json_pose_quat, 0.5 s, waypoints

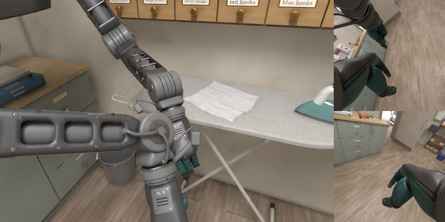R 624 -189 963, 21 13 -97, 41 -91 -4, 19, tips 15 23 125, 15 71 126, 6 43 74, -10 41 66. L 559 -21 959, 17 13 -98, -56 83 1, 17, tips 15 -24 124, 15 -69 125, 6 -43 75, -10 -41 66. Base. Camera 687 -393 1407, -35 76 -56, 92 39 -4
{"right": {"position": [0.624, -0.189, 0.963], "rotation": [0.044, -0.970, -0.207, -0.118], "gripper": 0.019, "thumb": [0.015, 0.023, 0.125], "index": [0.015, 0.071, 0.126], "middle": [0.006, 0.043, 0.074], "ring": [-0.010, 0.041, 0.066]}, "left": {"position": [0.559, -0.021, 0.959], "rotation": [0.101, -0.290, 0.951, 0.038], "gripper": 0.017, "thumb": [0.015, -0.024, 0.124], "index": [0.015, -0.069, 0.125], "middle": [0.006, -0.043, 0.075], "ring": [-0.010, -0.041, 0.066]}, "base": [0.000, 0.000, 0.000]}

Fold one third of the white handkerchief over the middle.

{"right": {"position": [0.625, -0.189, 0.963], "index": [0.014, 0.071, 0.126]}, "left": {"position": [0.559, -0.020, 0.959]}, "base": [0.000, 0.013, 0.100]}
